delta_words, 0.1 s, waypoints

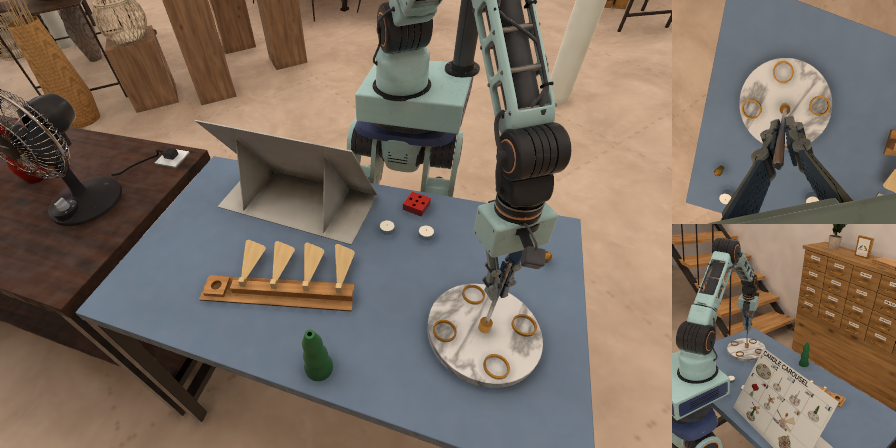R 234 607 391, 3 100 -8, -97 1 -24, 7. Base. Camera 771, -6 73 68, 100 9 0

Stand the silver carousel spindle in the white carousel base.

R right 2 down 4 near 2 cw 40 close 7 B500500500
